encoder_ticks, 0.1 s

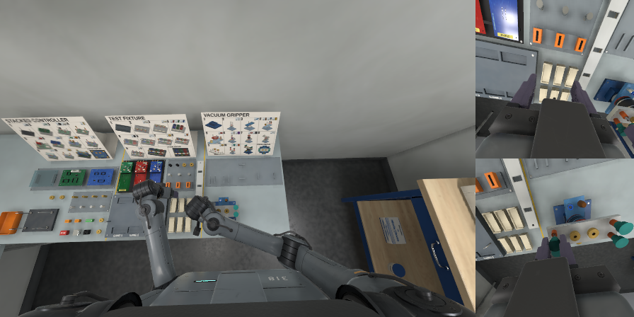R joints 4 -6 -69 89 20 -96 49, 227 142 182, 0 0 -100, 0 -100 0, 22. L joints -18 -7 21 110 -1 -91 -21, 299 349 155, 0 0 -100, 0 -100 0, 71. Torso joints 726. Base. Camera 212 -2 981, 31 -1 -95, -3 -100 0
2096,1984,1259,3059,2278,958,2609,22,1842,1964,2287,3304,2039,1015,1804,71,726,0,0,2048

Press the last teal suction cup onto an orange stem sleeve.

2095,1981,1261,3050,2277,965,2607,12,1842,1964,2287,3304,2039,1014,1804,71,726,0,0,2048
